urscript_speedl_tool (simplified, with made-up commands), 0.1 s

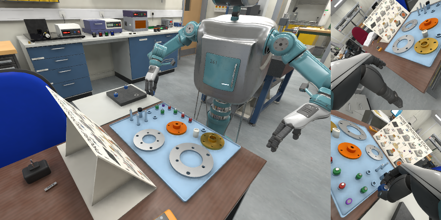R -60 405 824, 0 100 0, -45 0 -90, 16, tips 15 30 125, 24 61 126, 6 61 125. L 396 361 402, 0 100 0, 92 0 39, 96, tips 15 12 123, 21 -106 124, 4 -106 125. Base. Camera 514, 2 53 85, 100 -3 0

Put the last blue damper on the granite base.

right: speedl(in_tool([-0.166, -0.042, 0.008, -0.02, 0.02, 0.24]), a=5)
right: rq_move(252)
right: set_thumb([0.007, 0.015, -0.009])
right: set_index([-0.003, -0.011, -0.002])
right: set_middle([0.000, 0.000, 0.000])
left: speedl(in_tool([0.000, 0.000, 0.000, 0.00, 0.00, 0.00]), a=5)
left: rq_move(0)
left: set_thumb([0.000, 0.000, 0.000])
left: set_index([0.000, 0.000, 0.000])
left: set_middle([0.000, 0.000, 0.000])
set_base([0.000, 0.000, 0.00])
